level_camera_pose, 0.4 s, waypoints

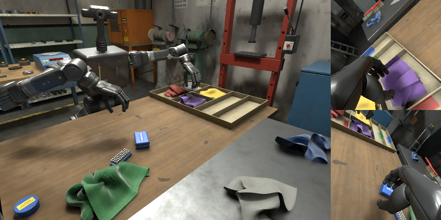R -211 338 755, 13 99 3, 97 -14 18, 40, tips 15 20 124, 21 74 126, 4 75 126, -13 75 122, -28 77 109. L 143 355 1119, 2 100 -3, -58 4 81, 41, tips 15 -19 125, 21 -75 125, 4 -75 125, -12 -75 121, -28 -77 109. Base. Camera 1272, -1 42 91, 100 2 0
R447584439513599503597486518040t500500500i500500500m500500500r500500500l500500500 L536589530502600497442504581041t500500500i500500500m500500500r500500500l500500500 B500500500

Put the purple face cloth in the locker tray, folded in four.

R447585439513599503597486518039 L535593527502600497442504581042t500501500i500499500r500499500l500499500
